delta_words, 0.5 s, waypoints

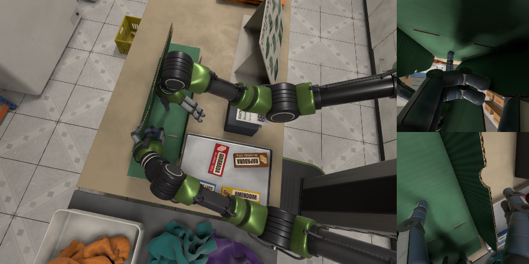R -19 684 323, 32 94 -14, 86 -35 -38, 126, tips 0 -71 147, 12 74 147, -12 73 146. L -115 676 262, 3 47 88, -100 6 0, 7, tips 0 44 146, 12 21 102, -12 20 101. Base. Camera 727, 5 94 34, 100 -5 0

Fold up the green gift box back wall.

R right 3 down 19 tipnear 2 tipright 5 close 1t500483491i500500500m500500500 L left 3 down 3 away 4 tipnear 1 cw 1 tipright 2 close 7t500487499i500501501m500495506 B500500500
